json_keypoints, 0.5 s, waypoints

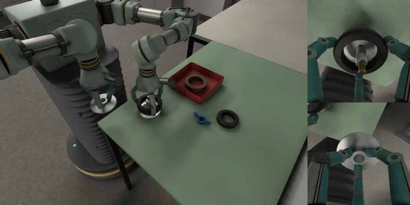R 353 -65 124, 0 0 -100, -18 -98 0, 29, tips 0 -21 146, 20 11 146, -21 10 146. L 430 90 46, 0 0 -100, 86 -50 0, 96, tips 0 59 147, 47 -26 147, -49 -27 147. Camera 804 -247 582, -49 47 -73, 72 69 -3
{"right": {"points": [353.3, -65.0, 244.3, 357.5, -40.5, 124.3, 348.6, -88.9, 124.3], "thumb": [0.0, -21.4, 145.7], "index": [19.8, 11.3, 145.7], "middle": [-21.1, 10.5, 145.7]}, "left": {"points": [430.9, 90.1, 165.8, 480.7, 60.8, 45.6, 380.2, 119.4, 46.0], "thumb": [0.0, 59.5, 146.9], "index": [46.6, -25.9, 146.8], "middle": [-48.6, -27.2, 146.7]}}

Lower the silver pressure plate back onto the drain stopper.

{"right": {"points": [353.2, -65.1, 244.9, 356.1, -48.0, 124.9, 349.9, -81.5, 124.8], "thumb": [-1.0, -3.4, 137.7], "index": [5.2, 1.9, 137.9], "middle": [-1.0, -3.5, 134.7]}, "left": {"points": [430.6, 89.8, 143.5, 474.1, 64.3, 23.4, 386.4, 115.3, 23.6], "thumb": [0.0, 43.2, 146.8], "index": [23.7, -15.0, 143.8], "middle": [-24.6, -13.3, 143.7]}}
